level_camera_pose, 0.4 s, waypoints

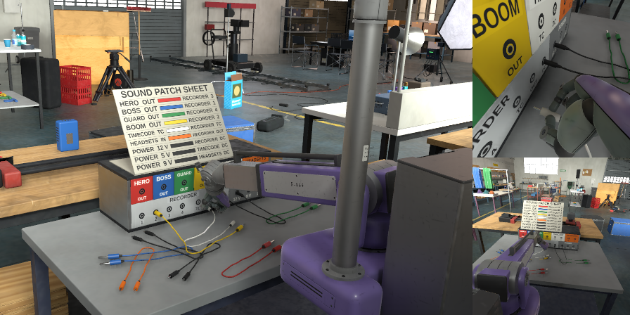R -76 712 1751, -48 84 25, 74 23 64, 0, tips 18 37 104, 21 57 103, 7 33 70, -7 29 64, -17 31 57. Base. Camera 751, 1 28 96, 100 -4 0
R481678688452584525574523564000t500500500i500500500m500500500r500500500l500500500 B500500500

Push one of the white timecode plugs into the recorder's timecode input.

R477678691452584525573523564001t500503497i499496498m500500501r500500499l501500501 B499500500
